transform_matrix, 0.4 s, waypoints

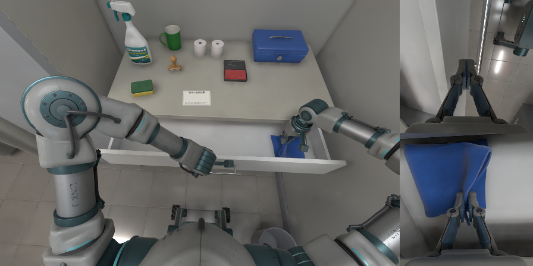R 503 -364 817, -2 -1 -100, 0 100 -1, 5. L 362 4 842, 24 0 -97, -97 1 -24, 0. Base. Camera 156 -1 1504, 47 3 -88, 5 -100 0
right matrix: -1.000 0.002 -0.023 0.503 0.002 1.000 -0.006 -0.364 0.023 -0.006 -1.000 0.817; gripper: 0.005
left matrix: -0.007 -0.970 0.241 0.362 -1.000 0.008 0.003 0.004 -0.005 -0.241 -0.970 0.842; gripper: 0.000
base: 0.000 0.000 0.000

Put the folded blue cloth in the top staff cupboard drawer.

right matrix: -1.000 0.001 -0.024 0.503 0.001 1.000 -0.007 -0.367 0.024 -0.007 -1.000 0.823; gripper: 0.004
left matrix: -0.007 -0.971 0.241 0.362 -1.000 0.008 0.003 0.005 -0.005 -0.241 -0.971 0.841
